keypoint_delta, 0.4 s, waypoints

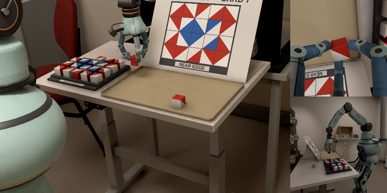R -78 495 1300, 1 100 0, -23 1 97, 35, tips 0 -24 146, 23 13 146, -22 13 146. Base. Camera 1312, -4 45 89, 100 9 0

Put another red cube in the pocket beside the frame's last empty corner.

R392501605495501516501500487t500505498i495497498m505496498 B500500500
